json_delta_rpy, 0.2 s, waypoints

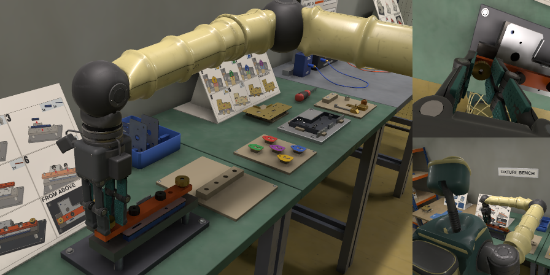R 674 237 125, -1 1 -100, -7 -100 -1, 26. Camera 186 718 594, 47 -77 -42, -84 -54 5

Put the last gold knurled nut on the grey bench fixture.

{"arm": {"position": {"x": -0.2, "y": -0.2, "z": -5.7}, "grip": 0.00}}
